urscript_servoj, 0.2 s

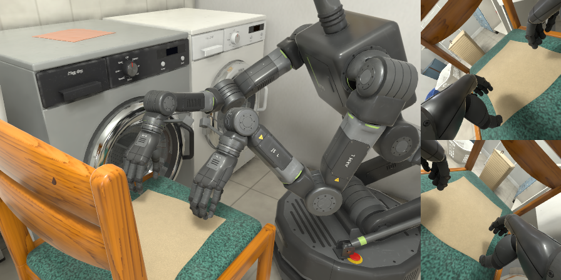R joints 85 -4 -45 60 45 -68 -14, 704 99 535, 1 1 -100, 57 82 1, 62, tips 15 8 124, 21 86 126, 4 85 125, -12 86 122, -26 82 111. L joints 43 -4 -10 123 -32 -108 34, 552 221 538, 1 1 -100, -75 -66 -1, 61, tips 15 -9 124, 21 -85 126, 4 -85 125, -12 -86 122, -27 -85 110. Torso joints 16. Camera 644 896 1065, -13 -88 -46, -99 14 1
servoj([1.4888, -0.0623, -0.7918, 1.0538, 0.7800, -1.1814, -0.2450]) # right
rq_move(90) # right
set_thumb([0.015, 0.008, 0.124]) # right
set_index([0.021, 0.086, 0.126]) # right
set_middle([0.004, 0.085, 0.125]) # right
set_ring([-0.012, 0.086, 0.122]) # right
set_little([-0.026, 0.082, 0.111]) # right
servoj([0.7423, -0.0626, -0.1799, 2.1459, -0.5550, -1.8882, 0.5951]) # left
rq_move(92) # left
set_thumb([0.015, -0.009, 0.124]) # left
set_index([0.021, -0.085, 0.126]) # left
set_middle([0.004, -0.085, 0.125]) # left
set_ring([-0.012, -0.086, 0.122]) # left
set_little([-0.027, -0.085, 0.110]) # left
set_torso([0.016])

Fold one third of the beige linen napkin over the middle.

servoj([1.5156, -0.0923, -0.8055, 0.9823, 0.7886, -1.1519, -0.2590]) # right
rq_move(91) # right
set_little([-0.027, 0.088, 0.110]) # right
servoj([0.7552, -0.0331, -0.1668, 2.1221, -0.5173, -1.8772, 0.6097]) # left
rq_move(91) # left
set_thumb([0.015, -0.008, 0.124]) # left
set_little([-0.028, -0.089, 0.109]) # left
